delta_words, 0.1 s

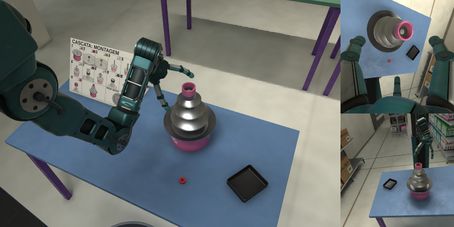R -45 690 723, 43 89 12, 67 -22 -71, 148, tips 0 -84 153, 73 42 153, -73 42 153. Camera 1781, -5 75 65, 100 7 0

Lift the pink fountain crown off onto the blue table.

R right 15 up 7 away 14 tipaway 1 cw 7 tipleft 6i500500500
